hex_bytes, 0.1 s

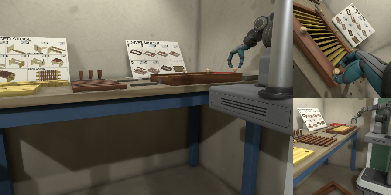R 451 13 994, -5 100 5, -53 -6 85, 34, tips 12 16 105, 18 63 105, 4 63 106. Base. Camera 893, 0 17 99, 100 2 0

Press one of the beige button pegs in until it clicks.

7FE8087E97FB7FE811931800800800800800800800800800800800800
